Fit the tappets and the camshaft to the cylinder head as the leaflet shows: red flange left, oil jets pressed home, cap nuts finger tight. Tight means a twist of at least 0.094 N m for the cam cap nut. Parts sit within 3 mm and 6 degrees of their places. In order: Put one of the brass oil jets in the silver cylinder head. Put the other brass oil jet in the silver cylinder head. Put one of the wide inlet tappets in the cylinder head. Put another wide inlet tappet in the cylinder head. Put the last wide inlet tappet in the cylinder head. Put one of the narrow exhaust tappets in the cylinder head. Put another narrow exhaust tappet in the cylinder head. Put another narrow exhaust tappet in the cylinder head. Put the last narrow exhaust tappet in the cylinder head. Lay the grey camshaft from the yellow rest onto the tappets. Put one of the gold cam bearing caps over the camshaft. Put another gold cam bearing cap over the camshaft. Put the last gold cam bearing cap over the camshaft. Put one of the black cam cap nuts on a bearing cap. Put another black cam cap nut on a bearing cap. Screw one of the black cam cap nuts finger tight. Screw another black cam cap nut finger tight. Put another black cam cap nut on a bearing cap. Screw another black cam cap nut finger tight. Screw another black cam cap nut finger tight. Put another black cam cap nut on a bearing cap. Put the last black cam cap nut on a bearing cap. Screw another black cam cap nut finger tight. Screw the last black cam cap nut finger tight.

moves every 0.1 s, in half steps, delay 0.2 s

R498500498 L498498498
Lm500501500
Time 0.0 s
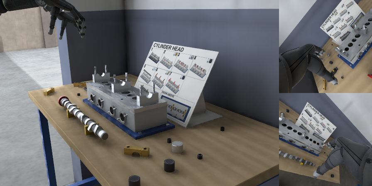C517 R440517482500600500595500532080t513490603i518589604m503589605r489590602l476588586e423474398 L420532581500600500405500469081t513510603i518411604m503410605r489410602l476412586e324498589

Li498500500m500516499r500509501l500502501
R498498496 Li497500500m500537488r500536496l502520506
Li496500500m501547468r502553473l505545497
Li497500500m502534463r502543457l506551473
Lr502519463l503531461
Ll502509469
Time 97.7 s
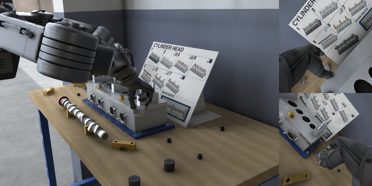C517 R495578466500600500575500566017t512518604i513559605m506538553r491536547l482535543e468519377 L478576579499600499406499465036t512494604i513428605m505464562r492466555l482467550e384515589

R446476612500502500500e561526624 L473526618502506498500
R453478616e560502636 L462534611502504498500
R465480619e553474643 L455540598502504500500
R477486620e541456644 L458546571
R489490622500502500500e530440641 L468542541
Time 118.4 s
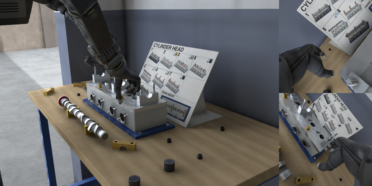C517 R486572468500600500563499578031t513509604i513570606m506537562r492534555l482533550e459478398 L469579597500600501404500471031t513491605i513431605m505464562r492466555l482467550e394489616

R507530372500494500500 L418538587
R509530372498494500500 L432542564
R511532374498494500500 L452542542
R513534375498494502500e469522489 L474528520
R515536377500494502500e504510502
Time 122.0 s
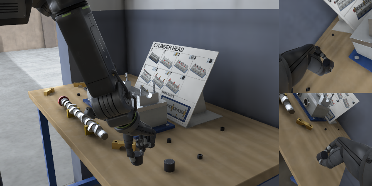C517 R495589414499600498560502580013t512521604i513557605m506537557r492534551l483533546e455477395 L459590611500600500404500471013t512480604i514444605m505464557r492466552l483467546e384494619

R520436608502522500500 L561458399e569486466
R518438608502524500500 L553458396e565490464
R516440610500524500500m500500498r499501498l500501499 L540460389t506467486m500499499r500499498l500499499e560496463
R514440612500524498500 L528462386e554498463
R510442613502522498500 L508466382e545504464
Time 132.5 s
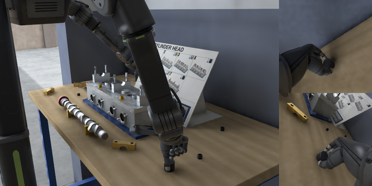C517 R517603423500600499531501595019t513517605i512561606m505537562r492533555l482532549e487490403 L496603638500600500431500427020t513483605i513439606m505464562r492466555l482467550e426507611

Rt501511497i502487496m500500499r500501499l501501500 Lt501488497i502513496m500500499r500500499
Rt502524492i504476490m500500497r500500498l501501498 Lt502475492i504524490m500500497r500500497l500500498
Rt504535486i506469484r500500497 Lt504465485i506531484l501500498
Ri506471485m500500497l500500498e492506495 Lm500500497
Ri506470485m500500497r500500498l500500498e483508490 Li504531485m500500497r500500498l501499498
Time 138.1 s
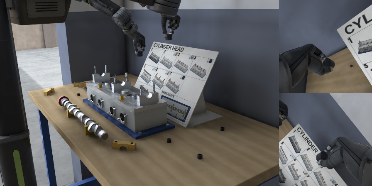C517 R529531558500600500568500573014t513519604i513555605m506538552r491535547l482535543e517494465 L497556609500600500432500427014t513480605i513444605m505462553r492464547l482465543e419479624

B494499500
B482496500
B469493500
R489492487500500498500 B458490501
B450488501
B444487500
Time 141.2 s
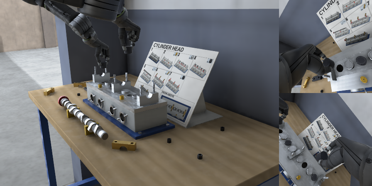C517 R488539518500600500568500574014t513519604i513555605m506538552r491535547l482535543e476495424 L456563569500600500433500426014t512480604i513444605m505462553r492464547l482465543e380483582

R496612496 L496532496
R496610496
R498594496
R498572498502502498500
R498542498
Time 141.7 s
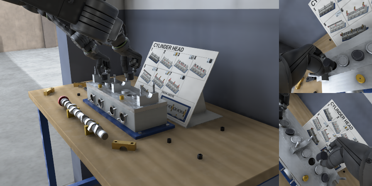C517 R488565517500600499568501574014t513519604i513555605m506538552r491535547l482535543e471507425 L456575568500600500432500427014t512480604i513444605m505462553r492464547l482465543e381490580

hold
R496502498500500500500
Rt504535485i506471486r500501500
hold
Lt505467486
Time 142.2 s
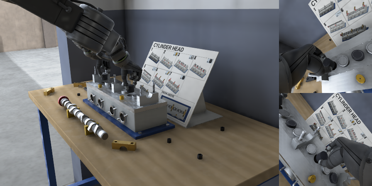C517 R488575517500600500568500573014t513519604i513555605m506538552r491535547l482535543e468512426 L456575568500600500432500427014t512480604i513444605m505462553r492464547l482465543e381490580

hold
hold
L500496498
hold
hold
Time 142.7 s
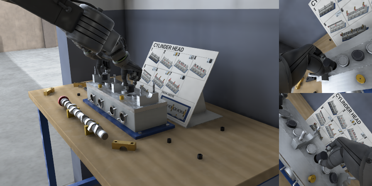C517 R488575517500600500568500573014t513520604i512555605m506538552r491536547l482535543e468512426 L456575568500600500432500427014t513480604i513444605m505462553r492464547l482465543e381490580

L498498498
Le510492497
hold
R500502498 L498502498
R500510498 L496508498502500502500
R500516500 L496514500
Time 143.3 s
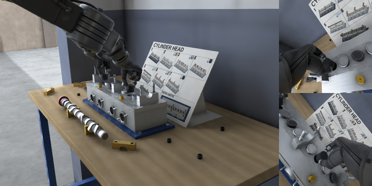C517 R488575517500600500568500573014t513520604i512555605m506538552r491536547l482535543e468512426 L456574568500600500432500427014t513480604i513444605m505462553r492464547l482465543e382489580

R498518498 L498516500
R498518498 L498516500
R498516498 L498512498
R498512498t501519495i503484495 L498510498
R498508498t499500500i500499500 L498510498
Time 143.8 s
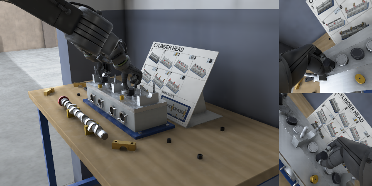C517 R488579517500600500568500573014t513520604i512555605m506538552r491536547l482535543e467513427 L456578569499600501432500427014t513480604i513444605m505462553r492464547l482465543e383491579

Rt500499500i500501500 L498510498t502482495i502517495
Rt501499500i500501500 Lt499500500i500501500
Rt500499500i500501500 L498502498t500501500i500499500
Rt500498500i500502500 Lt500501500i500499500
Rt500494500i500507500m500499504r500500502l500500502 Lt500501500i500499500
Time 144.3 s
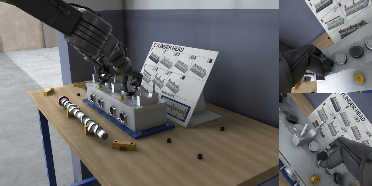C517 R488580517500600500568500573018t513517605i512558605m506538552r491536547l482535543e467514427 L456580569499600500432500427016t512481605i513443606m505462553r492464547l482465543e383493578

Rt500496500m500498506r500499503l500499502 Lt500502500i500498500
Rt500498500m500499507r500498506l501498505 Lt500506499i500493499m500501503r500502502l500502502
Rt500501500m500500505l500499503 Lt500505500m500501506r500501503l500501502
R498500500m499501504r500500503 Lt500502500i500496500m500501506r500502506l501502504
Rr500500502l500500501 Lm500500505r500500504l500500503
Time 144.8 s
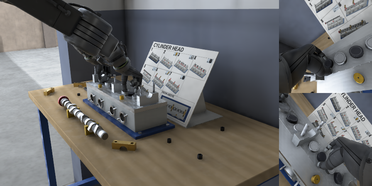C517 R488580517500600500568500573025t513513605i512565606m506536559r491534552l482533546e467514427 L456580568500600501432500427023t512486604i513437605m505463555r492465548l482466544e383493578

R498488498r500500502l500500501 L498488498m500500504r500500502l500500502
R496468496m500500501l500500501 L498470498i500501500r500500502l500500501
R489456485500502500500t500496500i500504500l500500501 L497460484500502500500t500504500i500497500l500500501
R475460466500506500500l501500501 L494462459500504500500r500500502l500500501
R457474442500510500500 L482476432500508500500t500503500i500497500r500500502l500500501
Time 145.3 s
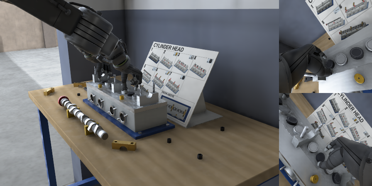C517 R488577517500600500568500573024t513514605i513565606m505537562r492534555l481533548e467514427 L456577568500600501432500427025t512487604i513435606m505464562r492466553l482467548e383492578

R443490419500514500500l500500501e494502431 L464490412500514500500l501501502e502500498
R432504406500518500500l500500501e487506423 L440506408500516500500e496508500
R428514401500518500500e481508422 L421516415500518500500e486516503
R426520401500518502500 L408522426498518500500e473524506
R428524403500518502500 L401528435498518502500e467526507
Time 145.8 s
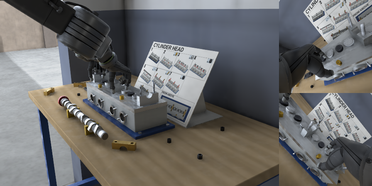C517 R477574502501600501575499566030t513510605i513569606m505537562r492534555l482533550e467513414 L448574552500600501426501433030t512490604i513432605m505464562r492466555l482467550e383490579

R430532405498518502500 L398532447498518502500e463528507
R435542414498516500500 L398538455500518502500e461530507
R448548431498512500500 L413542466500514500500e466532503
R466552455500508500500 L440544479e472534498
R482544476 L467536489500504500500e478530496
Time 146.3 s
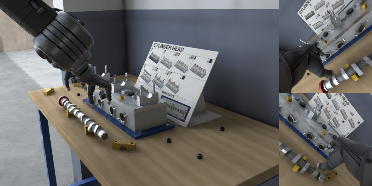C517 R462580481500600500583499555030t513510605i513569606m505537562r492534555l482533550e460516397 L426581539500600501417500444030t512490604i513432605m505464562r492466555l482467550e375496581

L486522497
R496510496
hold
hold
hold
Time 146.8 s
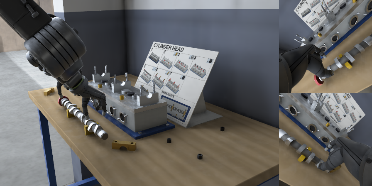C517 R459587477500600501585500553030t513510605i513569606m505537562r492534555l482533550e456518394 L421587537500600501415500447030t512490604i513432605m505464562r492466555l482467550e371502580

R498520500 L498520500498500500500
R498540502498500500500 L500542502e493526489
R498556502 L500558502e487540485
R498558502 L500558502
R498548500 L498548502
R498534500 L498534500
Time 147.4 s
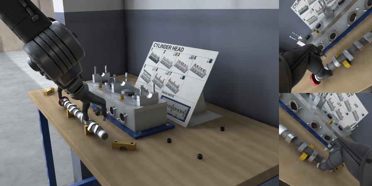C517 R459593477500600500585500553030t513510605i513569606m505537562r492534555l482533550e455521396 L421594537500600500415500447030t512490604i513432605m505464562r492466555l482467550e370506578

R500518498 L498520498
hold
hold
Rt500503500i500497500 Lt500497500i500503500
R498500498t500505500i500495500 Lt500495500i500505500
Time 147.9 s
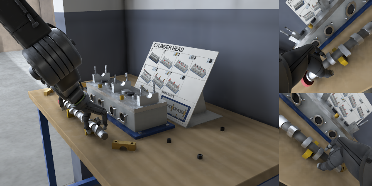C517 R459601477500600500585500553030t513510605i513569606m505537562r492534555l482533550e453524398 L421601537500600500415500447030t512490604i513432605m505464562r492466556l482467550e369511576

Lt500495500i500505500
Rt500505500i500495500 Lt500495500i500505500
Rt500504500i500494500 Lt500496500i500506500
Rt500504500i500494500 Lt500496500i500506500
Rt500504500i500494500 Lt500496500i500506500
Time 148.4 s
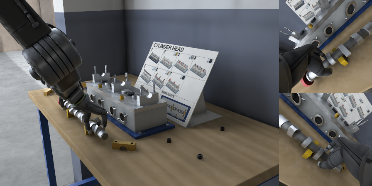C517 R459601477500600499585500553021t513516605i513563606m505537562r492534555l482533550e453524398 L421601537500600500415500447021t512484605i513438606m505464562r492466556l482467550e369511576

Rt500504500i500494500 Lt500496500i500506500
Rt499505500i500494500 Lt500495500i500506500
Rt499505500i500494500 Lt500495500i500506500
Rt500505500i501493500 Lt500495500i500503500
Rt500502499i500497499 Lt500499500i500504499
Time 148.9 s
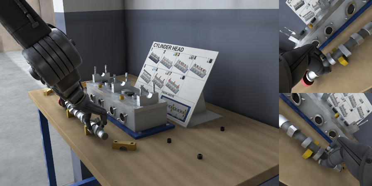C517 R459601477500600499585500553011t513521605i513554606m505537562r492534555l482533550e453524398 L421601537500600500415500447011t513478605i513446606m505464562r492466556l482467550e369511576

Rt501514496i502486495m500500499r500500499l500500499 Lt501487496i503515494m500500499r500500499l500500499
Rt503526490i505475488m500500497r500500497l500500498 Lt503475490i505526488m500500497r500500497l500500498
Rt504533485i507469482l501500498 Lt504468485i507533482
R498494498t503525490i505476488m500500497l501501498 L498492498i506531482m500500497l501500498
R498490498t503526489r500500498l501501498 L498488498i506531482m500500497r500500498l501499498
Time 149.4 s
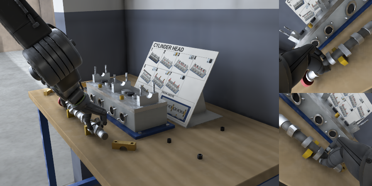C517 R459601477500600499585500553007t513524604i513550605m505537560r492534553l482533548e453524398 L421602537500600500415500447006t513475604i513450605m505464560r492466554l482467549e369511576

R498484500t503529487i505474486m500500497r500500498 L498482498t503469485r500500498
R498478500t504532485i506471484r500500498l500500498 L498476498m500500497r500500498l500500498
Rm500500498r500500498l500500498
Rm500500498r500500498 Lm500500498r500500498l500500498
R498486500i506471483m500500498r500501498l500500498 L498482498
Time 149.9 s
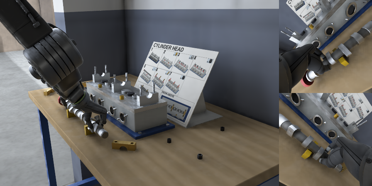C517 R459600477500600499585500553006t513524604i513550605m505538557r492534550l482534545e453523397 L421600537500600500415500447005t513475604i514450605m506463556r492466551l483467546e369511576

Lt504469485m500499498r500500498
Rm500500498r500501499l500501499
hold
R496490498 L498490498r499499499l500499499
R496476498m500500499r500501499 L498474498
R496458500 L498456500
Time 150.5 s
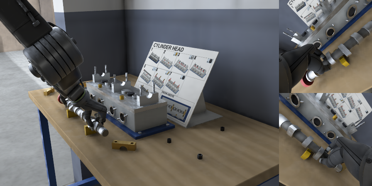C517 R459599477500600500585500553006t513525604i513550605m505538554r492535548l482535543e454523397 L421599537500600500415500447006t513475604i514450605m506462553r492466548l482467544e369510577

R500432502 L500430500e498462520
R504412504 L504412502e498452524
R511396509 L511396507i506531483m500500499r500499499l500499499e498440528
R517392514 L519392514e496436528
R528394521 L530392521e498432526
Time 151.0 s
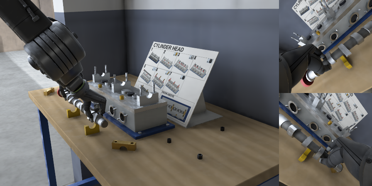C517 R459589477500600500585500553006t513525604i513550605m505538553r492536547l482535543e456519395 L421589538500600500415500447006t513475604i514450605m506462553r491465548l482466543e368504580

R540398530 L540396528e498434522
R553408539 L553406537e505436516
R562418546e537466535 L562416544e509442511
R572432551e534470543 L572430551e515450507
R577444555e532476547 L578444553e522458502
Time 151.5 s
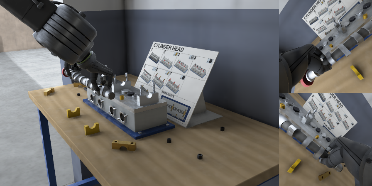C517 R467567483500600500585500553006t513525604i513550605m505538553r492536547l482535543e463511396 L429567543500600500415500447006t513475604i513450605m506462552r491464547l482465542e367490585

R581462557e527484553 L583460556e529468495
R583478558e521490558 L583476558e537478491
R579498555e515498560 L579496555e541494486
R570518550e509506557 L570516548e542508480
R549536535e500514546 L547536534e538522481
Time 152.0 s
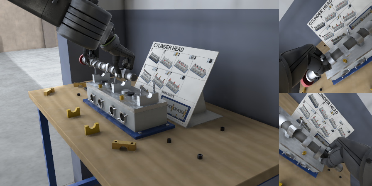C517 R486557496500600499585501553006t513525604i513550605m505538553r492536547l482535543e469507407 L448558556499600499415499447006t513474604i513450605m506462552r491464547l482465542e372482585

R526542518502500498500e495516532 L526540518e530526483
R508530505e494514518 L508528505e519520488
Re497506510 Le512510495
hold
hold
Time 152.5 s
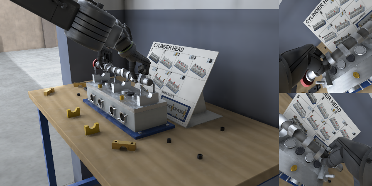C517 R497566504499600499585501553005t513526604i513550605m505538553r492536547l482535543e469509416 L459566564499600499415499447005t513474604i513450605m506462552r491464547l482465542e378486582

R496494498
R498496500 L498494498
R496506500 L498504500
R494516497 L498514500
R494524497 L496522498
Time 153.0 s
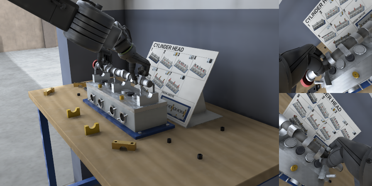C517 R497566504500600500585500553005t513526604i513549605m505538553r492536547l482535543e469510416 L459567564500600500415500447005t513474604i513450605m506462552r491464547l482465542e379486582

R494526497 L496522498
R494522497 L496520498
R494518497 L496514498
R496512498 L496508496
R496508498 L496504496
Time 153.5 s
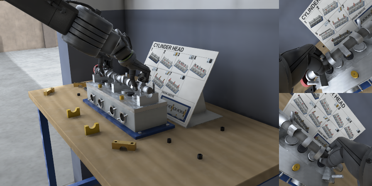C517 R497573504500600500585500553005t513526604i513549605m505538553r492536547l482535543e468512417 L459573564500600500415500447005t513474604i513450605m506462552r491464547l482465542e380490581

L498500498
hold
L498492498
hold
hold
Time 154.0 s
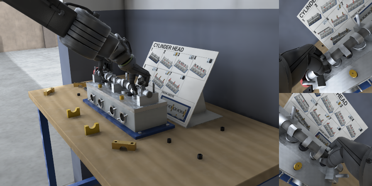C517 R496576503500600500585500553005t513526604i513549605m505538553r492536547l482535543e467514417 L459576564500600500415500447005t513475604i513451605m506462552r491464547l482465542e380492580

R498500498t502516495i503485494 L498500498t502483494i503516493
Rt500501500i500500501 Lt499500500i500501500
Rt500499500i499501500 Lt500501500i500499500
Rt500499500i499501500 Lt500501500i499499500
Rt500498500i500501499 Lt501501500i500499500
Rt500498499i500502499 Lt501502500i500498500
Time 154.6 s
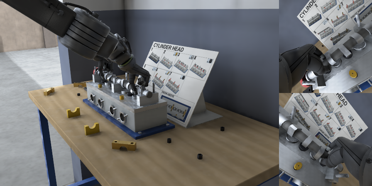C517 R496576503500600500585500553008t513524604i513551606m505538553r492536547l482535543e467514417 L459576564500600500415500447009t512477605i513449606m506462552r491464547l482465542e380492580

Rt500492500i499509500m500499504r500500501l500499502 Lt501507500i500491500m500501504r500500502l500501503
Rt500488500i499515500r500498505l500498503 Lt500512500i500486500m500501503r500501503
Rm500499508r500499504l500498505 Li500487500m500501506r500501506l501502505
Ri500507500m500500507l500500503 Lt500505500m500500505r500501505l500501502
Rt500498500m500501507r500500503l500500502 Lm500500505r500500503l500500501
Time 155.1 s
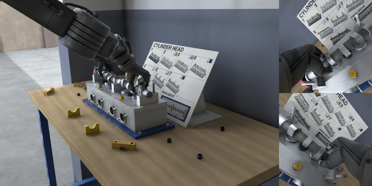C517 R496576504500600500585500553019t513516604i512560605m505537555r492535549l482534545e467514417 L459576564500600500415500447019t513484605i513441606m506463555r491465549l482466544e380492580

Rm500501506r500500503l501500501 Lm500500504r500500502l500500501
Rm500500503r499500504l501500501 Lr500500502
Rm499500500r499500505l500500501 Li500499500
R498502498m500500499r500500505l500500501 Ll500500501
Rr500500506 Ll500500501
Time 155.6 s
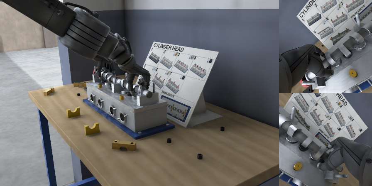C517 R496576504500600500585500553029t512511604i512567605m505537565r491534553l482533549e467514418 L459576564500600500415500447028t513489605i513433606m506464562r492466555l482467548e380492580

Rm500500498r500500506 Ll500500501
Rr500500506l501500501 Ll501500501
hold
hold
R498494498 L500486500l500500501
R498472498e510484497 L500462500e499472508
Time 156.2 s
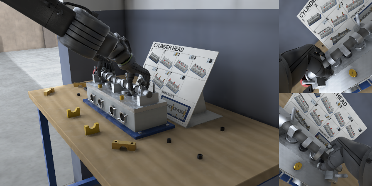C517 R496575504501600500585500553029t512511604i513567605m505537563r492533556l482533550e467514418 L459576564500600500415500447028t513489605i513432606m506464562r492466555l482467549e380492580

R500448498r500500503 L498438500e495458514
R498430496r500500499 L494426499e488450517
R497430484500506500500t500495500i500506500r500499497 L481428506500496500500t500506500i500494500
R501438470500512500500t500489500i500512500 L462440517500492500500t500511500i500489500
R505458448500522500500t500485500i500516500r500500498 L439460533500484500500t500516500i500485500
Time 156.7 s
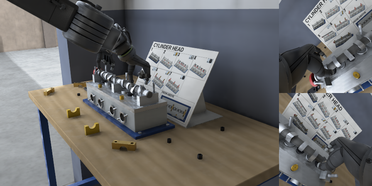C517 R497566503500600500585500553029t512510604i512567605m505537563r492534559l483533550e469510416 L459566565500600500416500446029t513489605i513432606m506464562r492466555l482467550e379486582

R507478426500530500500t500483499i500516498 L416484547500478500500t500517499i500485498
R506498412500536500500r500500499 L401506555500474502500
R503512404500540500500r500500499 L394522559500472502500e414504518
R499520403500542500500 L392530559500472502500i500497499e419502513
R493528403500542502500 L392536559500472500500e417504509
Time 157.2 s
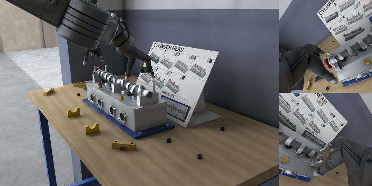C517 R498560489500600500594499534060t512490603i512588604m505537563r492533557l483533550e469507406 L442560574500600500424500435058t513510604i513414605m506464562r492466555l482467550e365482587

R484536406498542502500r500501499e482498452 L395540557500474500500e421506503
R478540410498542500500e491484461 L397542557500474500500
R468550413498542500500e508462475 L397542557500472502500
R457560418500540500500e521448492 L397544557500472502500
R452574427500536500500e518466506 L397544557500472500500
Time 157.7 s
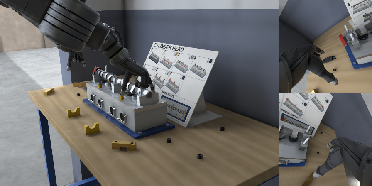C517 R495567468500600500600500502061t512489603i512589603m505537563r492534555l483533550e465506394 L418569587500600499440500420061t513511603i513411604m506464562r492466555l482467550e345483589

R453588444498528500500e505504514 L397546557500474500500
R459590464498518502500e494532520 L397544557500474500500
R472580481498510502500e492538521 L397544557502474500500
R487556491 L397544557502472500500
R494530495500502500500 L399546555502472502500
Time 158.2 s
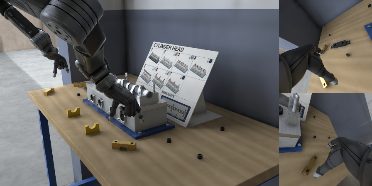C517 R485585455500600500598500479061t512489603i512589603m505537563r492534555l483533550e467502394 L395580601500600499458499409061t513511603i513411604m506464562r492466555l482467550e331484587

L411544548500476502500
L430540538500482500500
L454530522500488500500
L477516510
hold
